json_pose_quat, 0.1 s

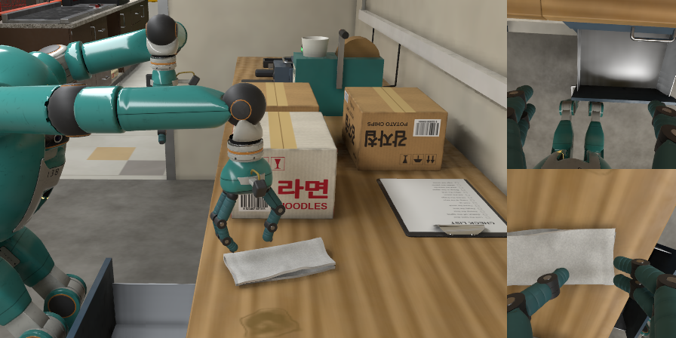R 641 -496 928, 4 -2 -100, -93 -36 -3, 51, tips 0 -35 145, 12 33 146, -12 33 146. L 436 -51 994, 0 0 -100, 0 -100 0, 126, tips 0 75 145, 12 -74 147, -12 -74 147. Camera 650 -1397 1387, 0 94 -35, 100 0 0
{"right": {"position": [0.641, -0.496, 0.928], "rotation": [0.002, -0.823, 0.568, -0.022], "gripper": 0.051, "thumb": [0.000, -0.035, 0.145], "index": [0.012, 0.033, 0.146], "middle": [-0.012, 0.033, 0.146]}, "left": {"position": [0.436, -0.051, 0.994], "rotation": [0.000, -1.000, 0.000, 0.000], "gripper": 0.126, "thumb": [0.000, 0.075, 0.145], "index": [0.012, -0.074, 0.147], "middle": [-0.012, -0.074, 0.147]}}

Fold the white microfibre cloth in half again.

{"right": {"rotation": [0.000, -0.824, 0.566, -0.021], "index": [0.012, 0.034, 0.147], "middle": [-0.012, 0.034, 0.147]}}
